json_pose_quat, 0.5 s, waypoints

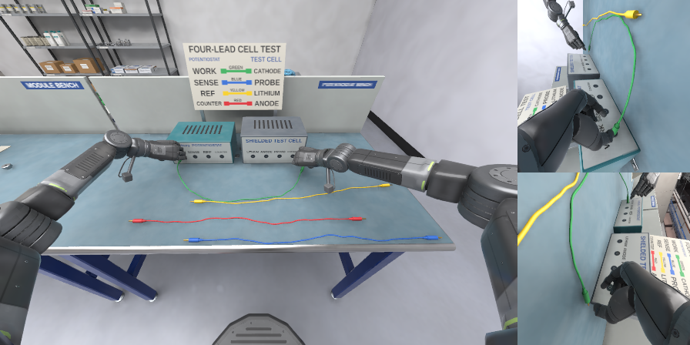R 673 -187 45, 69 -17 -71, 24 97 0, 18, tips 14 23 124, 16 70 126, 6 43 74, -10 40 66, -21 39 60. L 680 337 70, 70 -2 -71, 3 100 0, 16, tips 15 -25 124, 15 -68 125, 7 -44 73, -10 -40 66, -22 -40 58. Base. Head 0 40. Camera 104 1 523, 73 0 -68, 0 -100 0
{"right": {"position": [0.673, -0.187, 0.045], "rotation": [0.381, 0.111, 0.917, -0.045], "gripper": 0.018, "thumb": [0.014, 0.023, 0.124], "index": [0.016, 0.070, 0.126], "middle": [0.006, 0.043, 0.074], "ring": [-0.010, 0.040, 0.066], "little": [-0.021, 0.039, 0.060]}, "left": {"position": [0.680, 0.337, 0.070], "rotation": [0.381, 0.014, 0.924, -0.006], "gripper": 0.016, "thumb": [0.015, -0.025, 0.124], "index": [0.015, -0.068, 0.125], "middle": [0.007, -0.044, 0.073], "ring": [-0.010, -0.040, 0.066], "little": [-0.022, -0.040, 0.058]}, "base": [0.000, 0.000, 0.000], "head": [-0.002, 0.699]}

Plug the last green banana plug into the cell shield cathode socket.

{"right": {"position": [0.671, -0.192, 0.027], "rotation": [0.374, 0.188, 0.905, -0.078], "gripper": 0.017, "thumb": [0.014, 0.024, 0.124], "little": [-0.021, 0.039, 0.059]}, "left": {"position": [0.667, 0.322, 0.073], "rotation": [0.381, -0.002, 0.925, 0.001], "middle": [0.006, -0.044, 0.075], "little": [-0.021, -0.039, 0.060]}}
